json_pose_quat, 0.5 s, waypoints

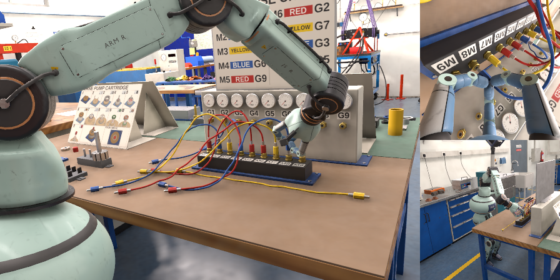R 593 -239 905, 49 59 -63, 41 48 77, 6, tips 0 -12 129, 10 4 132, -10 4 132. Base. Camera -315 -592 1179, 80 55 -25, 55 -83 -9
{"arm": {"position": [0.593, -0.239, 0.905], "rotation": [0.144, 0.310, 0.849, 0.402], "gripper": 0.006, "thumb": [0.000, -0.012, 0.129], "index": [0.010, 0.004, 0.132], "middle": [-0.010, 0.004, 0.132]}, "base": [0.000, 0.000, 0.000]}

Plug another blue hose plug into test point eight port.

{"arm": {"position": [0.596, -0.239, 0.896], "gripper": 0.000, "index": [0.002, 0.002, 0.126], "middle": [-0.002, 0.001, 0.126]}}
